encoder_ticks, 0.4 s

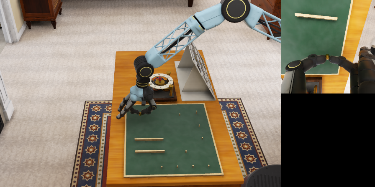R joints 5 61 23 73 -27 47 10, 888 118 83, 7 2 -100, 97 25 7, 8, tips 0 -18 158, 30 106 171, 0 13 160, -30 101 173. Torso joints 605. Camera 600 1388 1205, 17 -78 -61, -98 -21 -1
2105,2746,2310,2873,1742,2588,2157,8,0,-18,158,30,106,171,0,13,160,-30,101,173,605

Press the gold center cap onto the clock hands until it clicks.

2130,2705,2318,2895,1755,2609,2135,0,0,-16,156,30,112,168,0,7,158,-30,101,173,605
